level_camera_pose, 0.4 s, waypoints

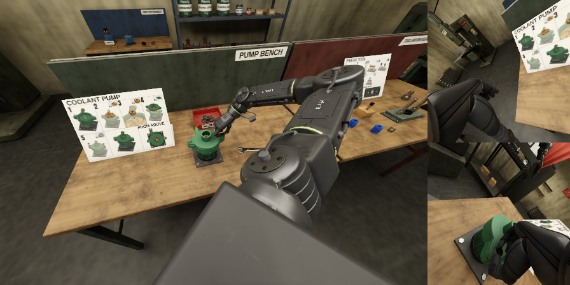R 35 480 482, -11 99 7, -87 -6 -48, 6, tips 14 25 90, 15 51 91, 5 36 56, -8 34 50, -17 33 46. L -476 293 121, 0 100 0, 83 0 -56, 81, tips 13 10 103, 18 -89 104, 3 -90 105, -11 -90 102, -24 -88 86. Base. Head -56 48. Camera 598, 0 74 67, 100 0 0
R509620371489599507413494452006t500500500i500500500m500500500r500500500l500500500 L381573280500600500583500444081t500500500i500500500m500500500r500500500l500500500 B500500500 E500500

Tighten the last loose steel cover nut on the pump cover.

R510620371494600504409493541000t501507497i502490495m500501497r500501498l500500498 E501500
